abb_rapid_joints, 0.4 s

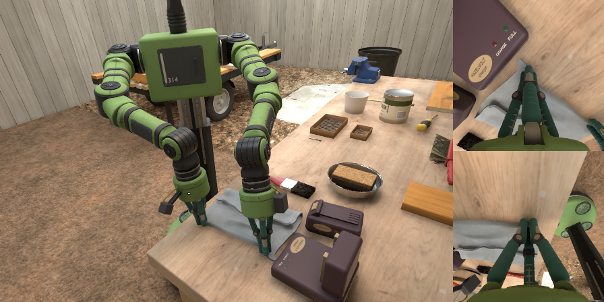R joints 80 1 -97 49 -92 71 57, 585 19 14, 8 10 -99, -15 -98 -11, 6. L joints 79 10 -98 34 80 -58 54, 706 162 16, 36 4 -93, 41 -90 12, 3. Torso joints 775. Camera 1127 65 529, -87 6 -50, 11 99 -8
T_ROB_R: MoveAbsJ [80.4,0.7,-97.4,48.5,-91.7,70.9,57.2], vmax, fine, tool0;
T_ROB_R: g_MoveTo 5.6;
T_ROB_L: MoveAbsJ [79.5,10.2,-97.6,33.8,79.9,-58.2,54.4], vmax, fine, tool0;
T_ROB_L: g_MoveTo 3.5;
Set_torso [775.1];

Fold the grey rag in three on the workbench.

T_ROB_R: MoveAbsJ [80.0,0.2,-97.6,48.2,-91.8,70.9,57.4], vmax, fine, tool0;
T_ROB_R: g_MoveTo 3.1;
T_ROB_L: MoveAbsJ [79.1,10.7,-97.5,33.8,79.9,-57.9,54.0], vmax, fine, tool0;
T_ROB_L: g_MoveTo 2.9;
